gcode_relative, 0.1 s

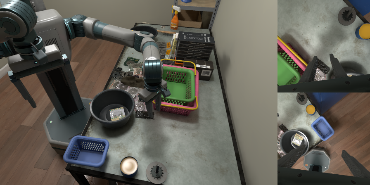R 630 -50 407, 0 0 -100, 0 -100 0, 128. L 745 313 176, 5 7 -100, 14 -99 -7, 42. Camera 1129 -37 834, -58 39 -71, 56 83 0

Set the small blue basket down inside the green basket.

T1 G91 G1 X0.0 Y-0.1 Z0.0
T2 G91 G1 X2.0 Y-21.0 Z0.0 A-0.9 B0.6 C-3.9 S42.4
